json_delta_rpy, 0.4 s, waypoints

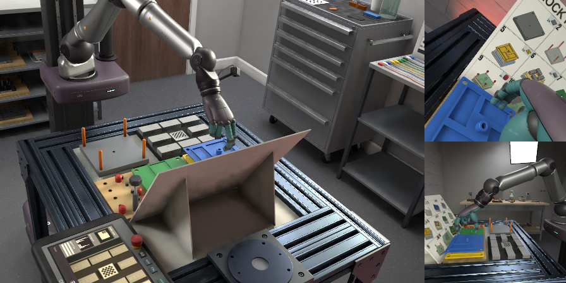R 711 217 956, 0 0 -100, 100 0 0, 62, tips 15 7 125, 24 83 126, 6 84 125, -10 40 66, -22 39 60. Base. Camera 1597 -443 1643, -69 49 -53, 53 84 9

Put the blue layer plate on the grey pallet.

{"arm": {"position": {"x": -0.7, "y": -2.0, "z": -16.7}, "grip": 0.36, "thumb": {"thumb_x": 0.0, "thumb_y": 16.1, "thumb_z": -0.1}, "index": {"index_x": 0.0, "index_y": -11.8, "index_z": 0.0}, "middle": {"middle_x": 0.0, "middle_y": -12.2, "middle_z": 0.1}, "ring": {"ring_x": 0.0, "ring_y": -0.1, "ring_z": -0.4}, "little": {"little_x": 0.3, "little_y": 0.0, "little_z": -0.6}}, "base": {"forward": 0.0, "left": 0.1, "turn_left": 0.0}}
